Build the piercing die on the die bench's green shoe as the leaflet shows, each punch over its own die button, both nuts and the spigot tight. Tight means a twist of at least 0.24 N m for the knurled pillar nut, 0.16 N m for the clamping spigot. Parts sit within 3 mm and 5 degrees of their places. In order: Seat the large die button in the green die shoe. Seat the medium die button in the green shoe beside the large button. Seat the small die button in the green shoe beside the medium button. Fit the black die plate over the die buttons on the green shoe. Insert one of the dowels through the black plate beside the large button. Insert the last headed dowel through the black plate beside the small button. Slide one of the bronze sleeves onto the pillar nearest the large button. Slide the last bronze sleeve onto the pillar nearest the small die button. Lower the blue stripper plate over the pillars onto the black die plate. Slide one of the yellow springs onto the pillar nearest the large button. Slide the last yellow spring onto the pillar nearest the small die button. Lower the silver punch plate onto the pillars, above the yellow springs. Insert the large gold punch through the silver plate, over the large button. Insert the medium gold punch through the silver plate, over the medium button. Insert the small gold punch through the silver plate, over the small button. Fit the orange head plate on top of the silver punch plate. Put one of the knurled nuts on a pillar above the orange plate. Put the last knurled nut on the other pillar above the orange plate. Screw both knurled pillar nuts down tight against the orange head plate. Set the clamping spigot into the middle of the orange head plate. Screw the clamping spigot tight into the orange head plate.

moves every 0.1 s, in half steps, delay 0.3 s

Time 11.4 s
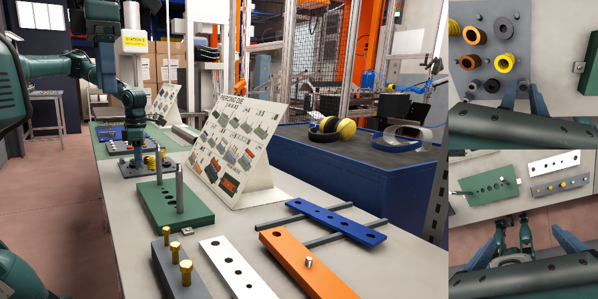C515 R453507377500600500543500410110e467470307 L433574482500600502520501402025e372493516

L499492385500518500500e574484471
L503496383498518501500e583488460
L514498386498518501500e592494448
L528496389500518500500e594498439
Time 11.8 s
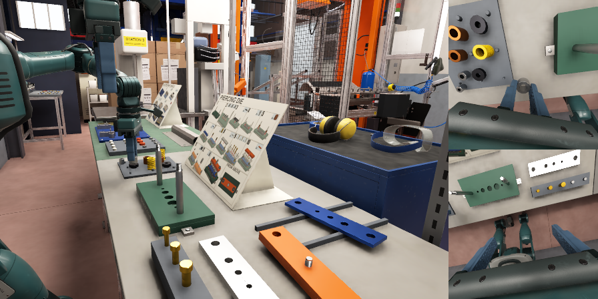C515 R453506377500600500543500410110e467470307 L433565466500600502508502400025e378488513

L549496397500518500500e592500432
L567496407498518501500e586504423
L583496418497518499500e576508422
L592496432499518498500e564512425
